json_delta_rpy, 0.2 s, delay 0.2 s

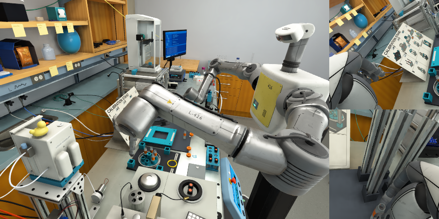R 565 -399 62, 20 17 -97, 65 -76 0, 4, tips 16 36 134, 17 64 136, 7 47 77, -11 44 68. L 726 334 351, 13 -23 -96, -50 83 -26, 104, tips 9 10 133, 25 -112 135, 6 -113 135, -11 -113 131. Base. Camera 577 830 731, 4 -89 -46, -100 -6 3

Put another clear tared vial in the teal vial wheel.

{"right": {"position": {"x": -1.9, "y": 15.7, "z": 33.1}, "grip": 0.00, "middle": {"middle_x": 0.0, "middle_y": 0.1, "middle_z": -1.2}}}
